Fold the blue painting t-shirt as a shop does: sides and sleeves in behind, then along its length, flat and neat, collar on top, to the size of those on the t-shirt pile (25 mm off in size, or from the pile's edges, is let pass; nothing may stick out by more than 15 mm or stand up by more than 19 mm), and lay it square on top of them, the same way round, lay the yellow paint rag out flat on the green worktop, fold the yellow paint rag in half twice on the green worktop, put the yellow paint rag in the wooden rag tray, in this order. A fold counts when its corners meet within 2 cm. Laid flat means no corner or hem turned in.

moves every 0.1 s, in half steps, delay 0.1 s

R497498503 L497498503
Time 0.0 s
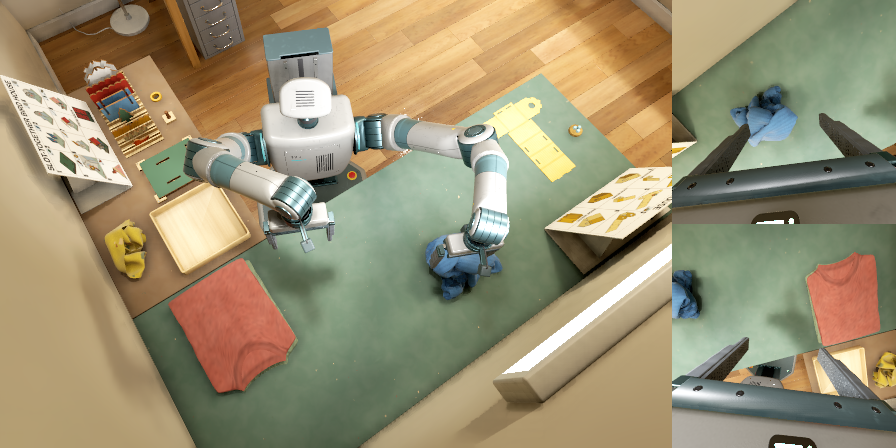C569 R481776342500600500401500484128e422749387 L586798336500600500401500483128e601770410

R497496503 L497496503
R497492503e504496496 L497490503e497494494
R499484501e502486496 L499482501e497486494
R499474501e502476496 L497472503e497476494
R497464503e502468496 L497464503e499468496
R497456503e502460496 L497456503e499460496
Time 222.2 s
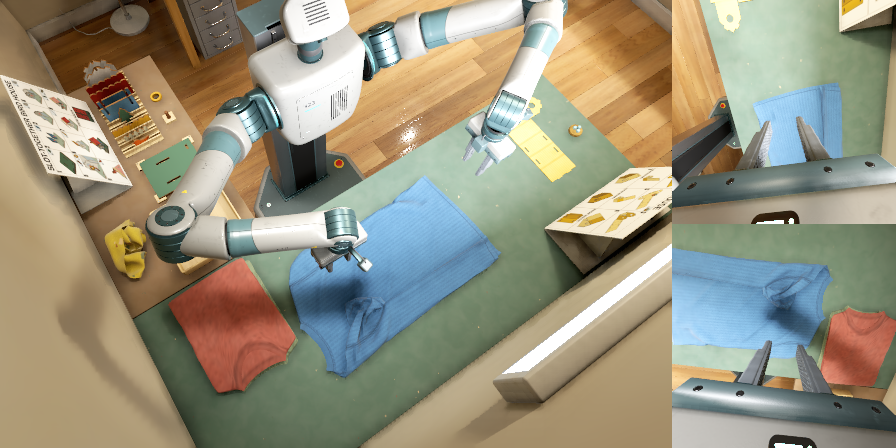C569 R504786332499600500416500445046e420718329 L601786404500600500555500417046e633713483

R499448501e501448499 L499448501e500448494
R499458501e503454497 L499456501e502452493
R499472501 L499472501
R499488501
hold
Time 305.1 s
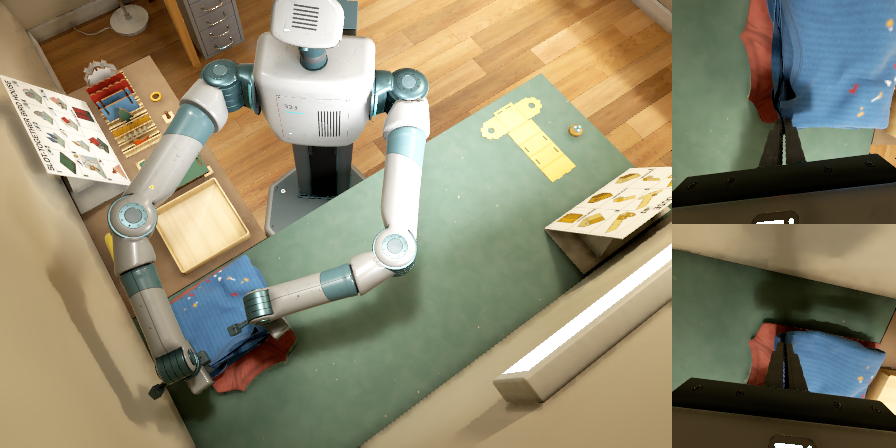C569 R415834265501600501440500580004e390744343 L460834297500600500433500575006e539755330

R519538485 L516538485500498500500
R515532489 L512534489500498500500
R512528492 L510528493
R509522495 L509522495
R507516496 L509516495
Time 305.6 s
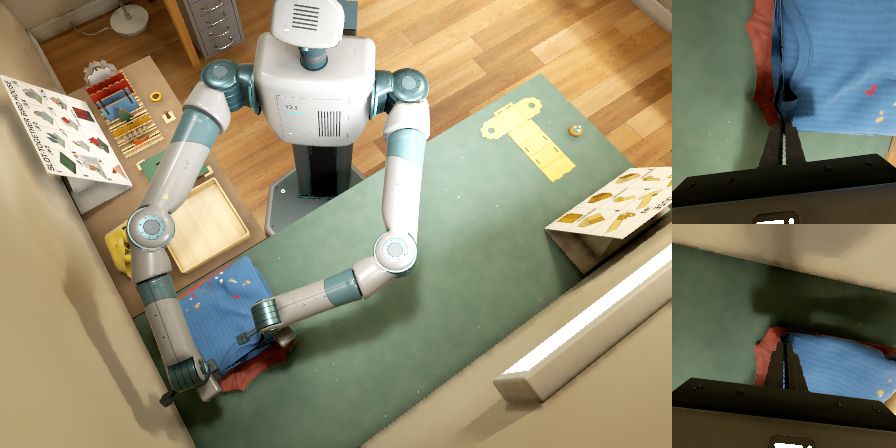C569 R418842262501600500440500580004e396751341 L463842294500600500433500574006e539759330

R506508497 L507510496
R504504499 L504506499
hold
hold
hold
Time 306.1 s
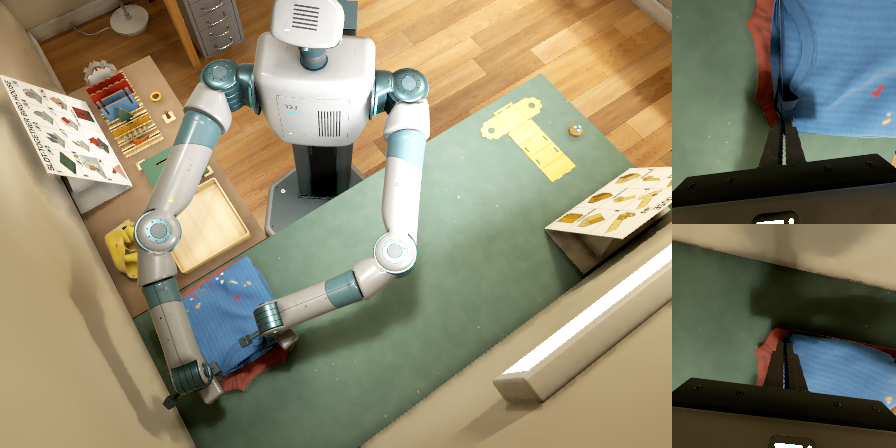C569 R419845261500600500440500580004e398752340 L464844293500600500433500574006e539760330

hold
R503506506 L503506503
R503514506 L503512503
R503518506 L503520503
R501518504 L500522503
R498518504 L501524504
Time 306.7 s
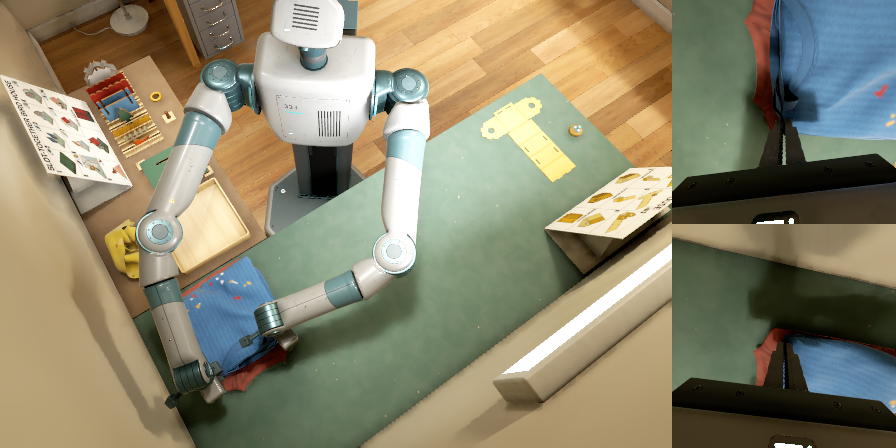C569 R419848261500600500440500580004e398754340 L464847293500600500433500574006e539762331

R498518504 L501524504
R500514506 L503518506
R501506504e516506496
hold
hold
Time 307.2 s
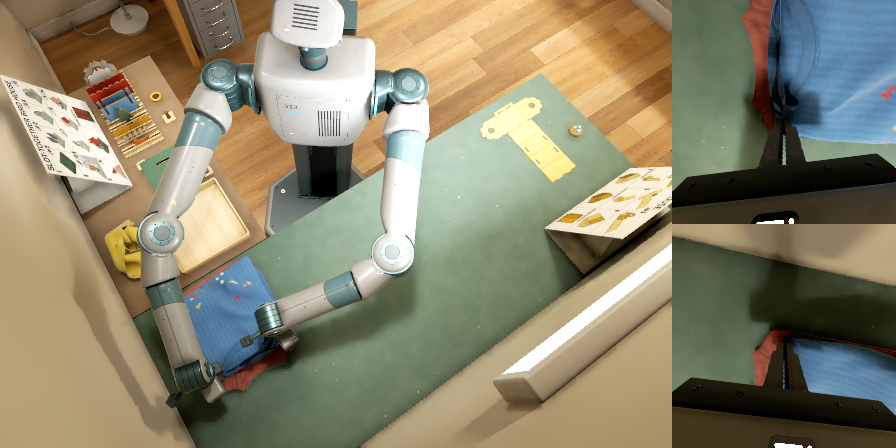C569 R419850261501600500440501580004e399755340 L463849293500600499433500574006e538764331

hold
hold
R503502503499502501514 L506504503501500499514
R506502500499502501510 L507504502501500499507
R506500497 L507502499
R504496496500500500500 L507498496500500500507
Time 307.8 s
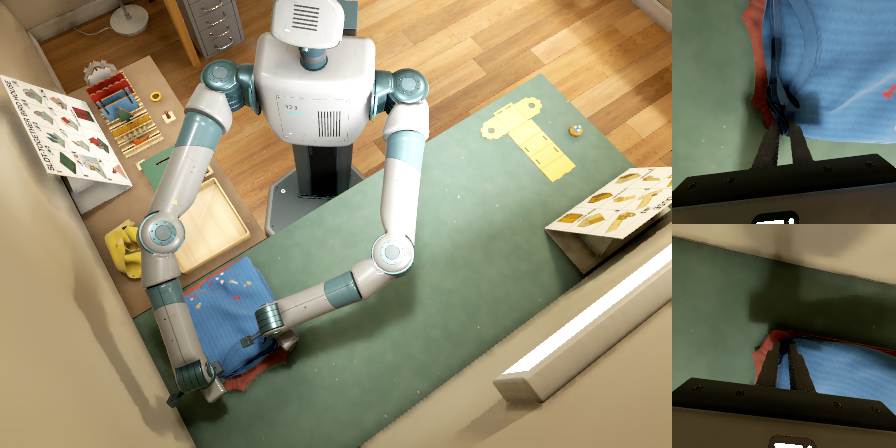C569 R419851261500600499441501581014e399755340 L464850293500600500433500574013e538764331

R506496497500500500506 L507498496
R507498499 L507498496
R509498495499500499500 L509498492
R512496489494500497500 L512498486497500500500
R515496486492500494500 L515498484496500498500
